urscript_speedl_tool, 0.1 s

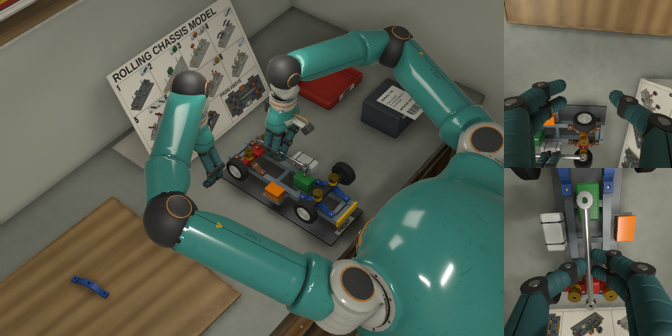R 55 1181 1124, 0 100 0, -64 0 -77, 2, tips 0 -9 145, 12 10 146, -12 10 146. L -129 1132 1018, 0 100 -1, -76 0 64, 52, tips 0 35 146, 12 -34 147, -12 -34 147. Base. Camera 1315, -1 74 67, 100 1 0

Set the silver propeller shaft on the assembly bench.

speedl(in_tool([0.027, -0.120, -0.016, 0.00, 0.00, 0.00]), a=5) # right
rq_move(255) # right
set_thumb([0.000, 0.000, 0.000]) # right
set_index([0.000, 0.000, 0.000]) # right
set_middle([0.000, 0.000, 0.000]) # right
speedl(in_tool([0.000, 0.000, 0.000, 0.00, 0.00, 0.00]), a=5) # left
rq_move(150) # left
set_thumb([0.000, 0.000, 0.000]) # left
set_index([0.000, 0.000, 0.000]) # left
set_middle([0.000, 0.000, 0.000]) # left
set_base([0.000, 0.000, 0.00])
